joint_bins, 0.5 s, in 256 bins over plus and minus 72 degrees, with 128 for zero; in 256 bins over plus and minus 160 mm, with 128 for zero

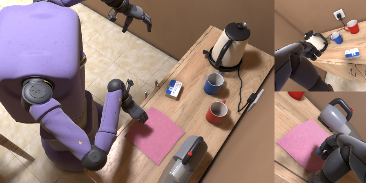R joints 74 52 -74 131 43 -115 113, 454 -275 59, 0 0 -100, 68 -73 0, 42, tips 17 6 106, 26 64 106, 7 64 106. L joints 113 5 -61 92 66 -115 76, 484 -12 348, 0 0 -100, -100 0 0, 83, tips 17 11 104, 26 -92 107, 7 -92 107. Torso joints 288. Camera 419 -729 1081, 4 50 -87, 99 -11 -2

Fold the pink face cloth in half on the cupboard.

126 128 117 124 121 137 132 128 128 128 128 128 128 128 128 128 128 128 128 128 128 128 128 128 255 128 128 128 128 128 128 128 128 128 127
